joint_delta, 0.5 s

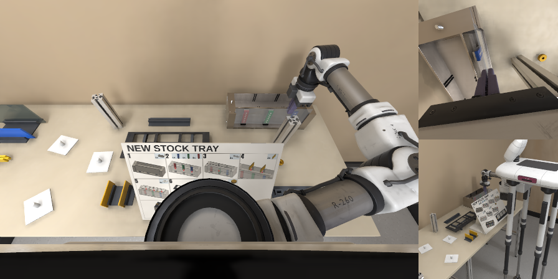R joints 79 92 -89 87 -88 92 98, 701 -335 124, 0 0 -100, -100 1 0, 2. Torso joints 690. Base. Head 0 57. Camera 240 0 618, 54 0 -84, 0 -100 0

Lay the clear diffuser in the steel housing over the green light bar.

R499482481499484481499498 B500500500
